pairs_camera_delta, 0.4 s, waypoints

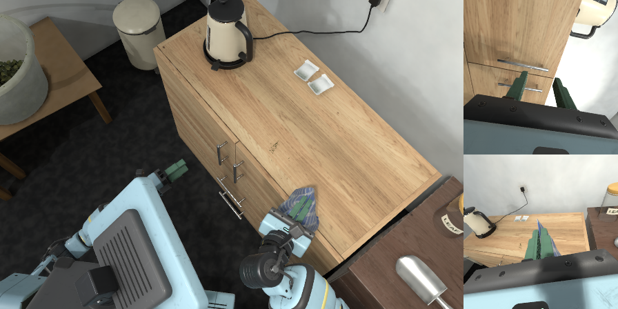R 173 115 982, 54 -60 59, 83 51 -24, 4. L -170 41 1447, 79 -58 20, -5 -38 -92, 50. Camera 1767, -2 -40 -92

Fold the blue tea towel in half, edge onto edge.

R: position x=+0 y=+0 z=+0 grip=+2 | L: position x=+0 y=+0 z=+0
